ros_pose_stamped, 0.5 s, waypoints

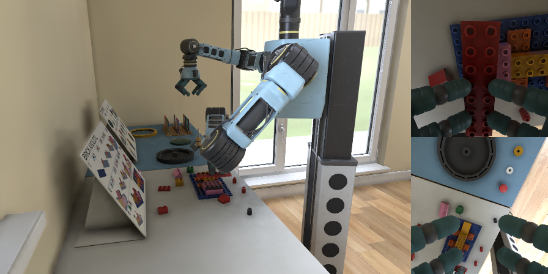R 424 -337 314, 0 0 -100, -76 -64 0, 33, tips 19 -25 109, 19 25 109, -19 25 110, -19 -24 109. L 287 -3 73, 0 1 -100, 21 -98 -1, 14, tips 19 15 108, 19 -15 108, -19 -15 108, -19 15 109. Base. Camera 211 1041 511, 10 -96 -27, -99 -10 -1
right_pose: {position: {x: 0.4244, y: -0.3374, z: 0.3144}, orientation: {x: -0.907, y: 0.422, z: 0.001, w: 0.000}}
right_gripper: {position: 0.0330}
right_thumb: {thumb_x: 0.0186, thumb_y: -0.0247, thumb_z: 0.1090}
right_index: {index_x: 0.0186, index_y: 0.0245, index_z: 0.1094}
right_middle: {middle_x: -0.0186, middle_y: 0.0248, middle_z: 0.1099}
right_ring: {ring_x: -0.0186, ring_y: -0.0244, ring_z: 0.1094}
left_pose: {position: {x: 0.2871, y: -0.0027, z: 0.0729}, orientation: {x: -0.995, y: -0.104, z: 0.000, w: 0.004}}
left_gripper: {position: 0.0143}
left_thumb: {thumb_x: 0.0185, thumb_y: 0.0154, thumb_z: 0.1082}
left_index: {index_x: 0.0186, index_y: -0.0151, index_z: 0.1082}
left_middle: {middle_x: -0.0186, middle_y: -0.0152, middle_z: 0.1084}
left_ring: {ring_x: -0.0186, ring_y: 0.0152, ring_z: 0.1087}
base: {forward: 0.0000, left: 0.0000, turn_left: 0.000}

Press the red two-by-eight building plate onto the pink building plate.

right_pose: {position: {x: 0.4243, y: -0.3373, z: 0.3144}, orientation: {x: -0.907, y: 0.422, z: 0.001, w: 0.000}}
right_index: {index_x: 0.0186, index_y: 0.0249, index_z: 0.1098}
right_middle: {middle_x: -0.0186, middle_y: 0.0248, middle_z: 0.1098}
right_ring: {ring_x: -0.0186, ring_y: -0.0246, ring_z: 0.1094}
left_pose: {position: {x: 0.2963, y: -0.0265, z: 0.0463}, orientation: {x: -0.987, y: -0.160, z: 0.001, w: 0.000}}
left_gripper: {position: 0.0000}
left_thumb: {thumb_x: 0.0185, thumb_y: 0.0094, thumb_z: 0.1042}
left_index: {index_x: 0.0186, index_y: -0.0061, index_z: 0.1022}
left_middle: {middle_x: -0.0186, middle_y: -0.0061, middle_z: 0.1024}
left_ring: {ring_x: -0.0186, ring_y: 0.0054, ring_z: 0.1025}
base: {forward: 0.0001, left: 0.0001, turn_left: 0.000}
